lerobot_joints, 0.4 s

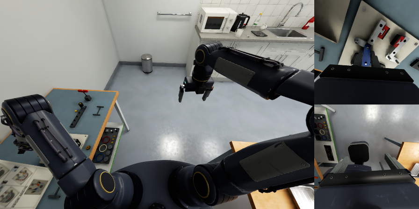R joints -4 7 13 97 -21 83 20, 394 -206 370, 0 0 -100, 0 -100 0, 110. L joints 28 49 -50 87 39 44 19, 304 601 32, 0 -1 -100, 97 25 0, 23. Torso joints 587. Base. Camera 48 -5 774, 62 -5 -78, -8 -100 0
{"right_j1.pos": -3.6, "right_j2.pos": 7.1, "right_j3.pos": 12.7, "right_j4.pos": 96.7, "right_j5.pos": -20.9, "right_j6.pos": 82.7, "right_j7.pos": 20.2, "right_grip.pos": 100, "left_j1.pos": 27.8, "left_j2.pos": 49.3, "left_j3.pos": -50.0, "left_j4.pos": 86.8, "left_j5.pos": 39.1, "left_j6.pos": 43.7, "left_j7.pos": 18.9, "left_grip.pos": 21, "t1.pos": 586.6, "forward.pos": 0.0, "left.pos": 0.0, "turn_left.pos": 0.0}

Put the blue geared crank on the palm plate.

{"right_j1.pos": -3.6, "right_j2.pos": 7.2, "right_j3.pos": 12.7, "right_j4.pos": 96.7, "right_j5.pos": -21.0, "right_j6.pos": 82.7, "right_j7.pos": 20.2, "right_grip.pos": 100, "left_j1.pos": 27.9, "left_j2.pos": 49.4, "left_j3.pos": -49.9, "left_j4.pos": 86.8, "left_j5.pos": 39.1, "left_j6.pos": 43.6, "left_j7.pos": 18.9, "left_grip.pos": 30, "t1.pos": 586.5, "forward.pos": 0.0, "left.pos": -0.1, "turn_left.pos": 0.0}
